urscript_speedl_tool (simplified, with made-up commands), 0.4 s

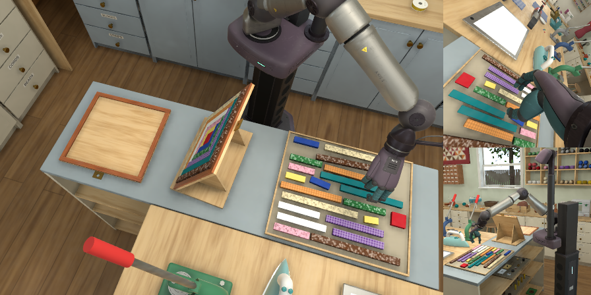R 438 855 318, 0 100 7, -35 6 -93, 52, tips 15 13 124, 24 80 125, 7 80 125, -10 40 66, -21 39 59. Base. Camera 1894, 1 89 45, 100 -1 0

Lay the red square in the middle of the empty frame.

speedl(in_tool([0.206, 0.032, 0.152, -0.09, 0.04, -0.09]), a=5)
rq_move(118)
set_thumb([0.000, 0.000, 0.000])
set_index([0.000, 0.000, 0.000])
set_middle([0.000, 0.000, 0.000])
set_ring([0.000, 0.000, 0.000])
set_little([0.000, 0.000, 0.000])
set_base([0.000, 0.000, 0.000])
